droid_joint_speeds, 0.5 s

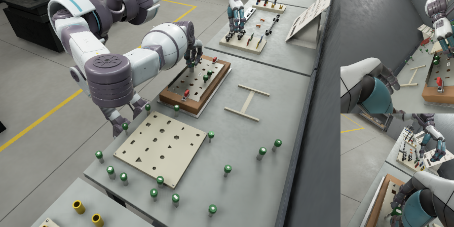R joints 127 28 -97 131 77 -46 21, 450 159 949, 1 5 -100, 5 100 5, 13, tips 22 41 153, 34 75 155, 9 75 155. L joints 147 111 -107 119 -54 52 133, 523 484 1028, 29 -29 -91, -64 65 -41, 50, tips 21 -23 154, 30 -93 154, 6 -93 154. Torso joints 374. Base. Camera 925 -699 1567, -41 57 -71, 82 58 0

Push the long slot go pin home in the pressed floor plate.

[-0.02, 0.00, -0.01, -0.01, -0.02, 0.00, 0.00, 1.00, 0.000, 0.000, 0.000, 0.000, 0.000, 0.000, 0.000, 0.000, 0.000, 0.00, 0.00, 0.00, 0.00, 0.00, 0.00, 0.00, 0.58, 0.000, 0.000, 0.000, 0.000, 0.000, 0.000, 0.000, 0.000, 0.000, 0.000, 0.000, 0.000, 0.000]
